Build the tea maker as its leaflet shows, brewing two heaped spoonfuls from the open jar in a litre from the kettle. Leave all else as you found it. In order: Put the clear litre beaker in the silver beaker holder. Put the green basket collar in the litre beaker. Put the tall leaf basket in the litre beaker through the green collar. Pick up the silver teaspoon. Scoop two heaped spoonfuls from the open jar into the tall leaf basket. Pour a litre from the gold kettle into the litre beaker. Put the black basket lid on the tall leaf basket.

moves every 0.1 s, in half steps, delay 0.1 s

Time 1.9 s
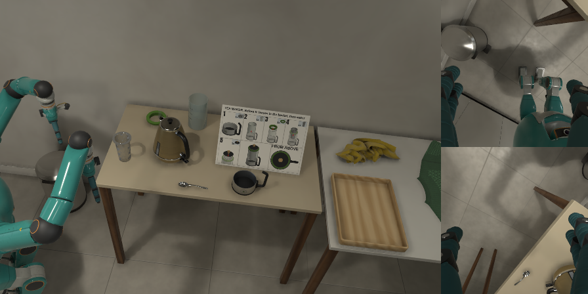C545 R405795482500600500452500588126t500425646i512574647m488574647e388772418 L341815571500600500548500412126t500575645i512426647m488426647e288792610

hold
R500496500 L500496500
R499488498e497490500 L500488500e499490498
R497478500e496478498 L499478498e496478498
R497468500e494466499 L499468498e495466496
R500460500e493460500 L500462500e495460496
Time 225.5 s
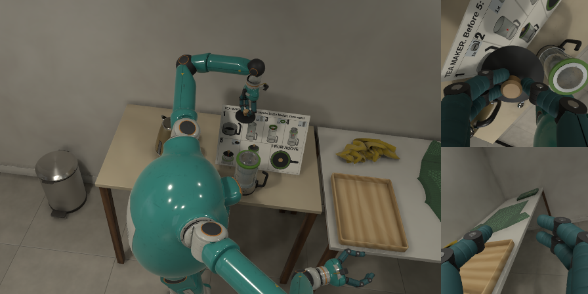C545 R651798413596498527526535410055t500464645i512535646m488535646e568749348 L554780576498600501544502410016t500516645i512486646m488479646e487737600

L511540407
L515538409
L518540410
L517540415
L515536424
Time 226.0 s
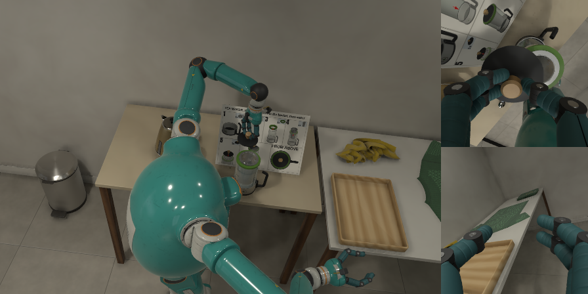C545 R651798413596498527526535410055t500464645i512535646m488535646e568750348 L558790554497600501543502410016t500516645i512486646m488480646e499739600

L512526440
L509516460
L503508481
hold
hold
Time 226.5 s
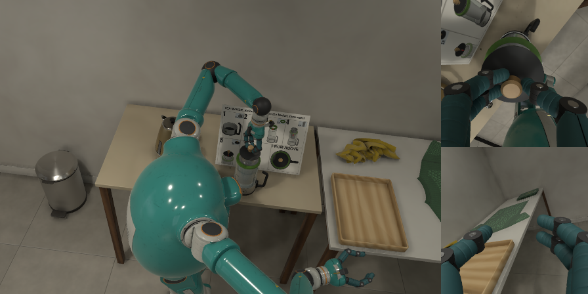C545 R651798413596498527526535410055t500464645i512535646m488535646e568750348 L560795542497600501544502410016t500516645i512486646m488480646e513741598

L501500502
hold
L503500500
L503500500
hold
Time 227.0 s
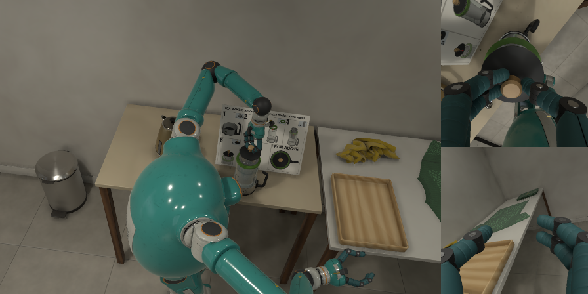C545 R651798413596498527526535410055t500464645i512535646m488535646e568750348 L560795542497600500544502410016t500516645i512486646m488480646e513741598

hold
L499512498
L499524498
L497530500
L497526500
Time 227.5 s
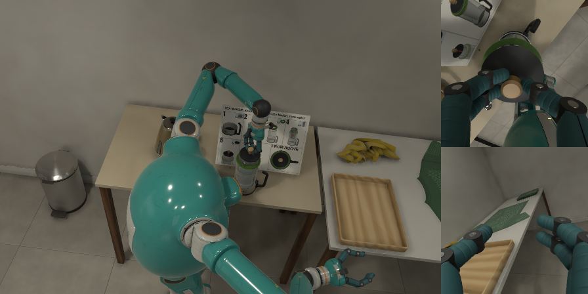C545 R651798413596498527526535410055t500464645i512535646m488535646e568750348 L560799542497600500543502410016t500516645i512486646m488480646e513742598

L497514500502500499500
hold
hold
hold
L503500500
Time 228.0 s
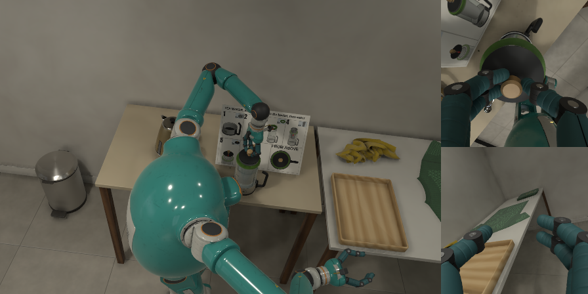C545 R651798413596498527526535410055t500464645i512535646m488535646e568750348 L560802542498600501543502410016t500516645i512486646m488480646e513744599

L504504499
L504506499
L504508499
L502508499
L502510499e502498499
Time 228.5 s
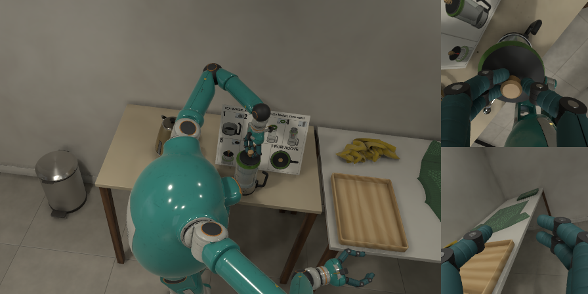C545 R651798413596498527526535410055t500464645i512535646m488535646e568750348 L561803542498600501543502410016t500515645i512486646m488479647e514744599

L500500500t500493497m500509497
hold
hold
hold
hold
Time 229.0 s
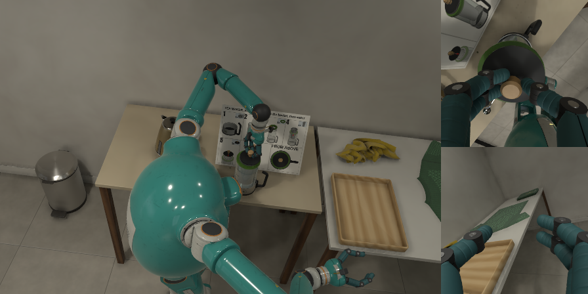C545 R651798413596498527526535410055t500464645i512535646m488535646e568750348 L561803542498600501543502410016t500516645i512486646m488479646e514744598

hold
hold
hold
hold
hold
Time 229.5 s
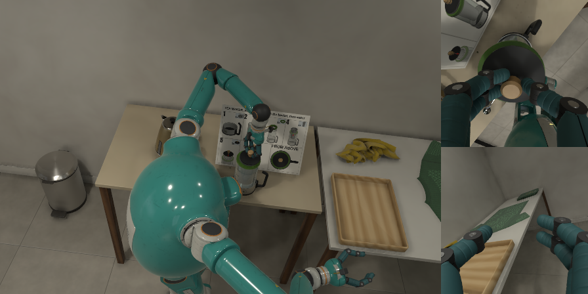C545 R651798413596498527526535410055t500464645i512535646m488535646e568750348 L561803542498600501543502410016t500516645i512486646m488480646e514744598

hold
hold
hold
hold
hold
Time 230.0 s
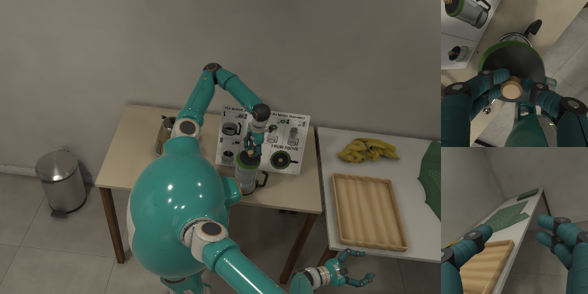C545 R651798413596498527526535410055t500464645i512535646m488535646e568750348 L561803542498600501543502410016t500516645i512486646m488480646e514744598

hold
hold
hold
hold
hold
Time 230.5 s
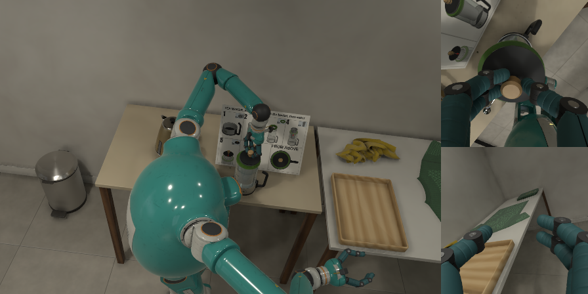C545 R651798413596498527526535410055t500464645i512535646m488535646e568750348 L561803542498600501543502410016t500516645i512486646m488480646e514744598

hold
hold
hold
hold
hold
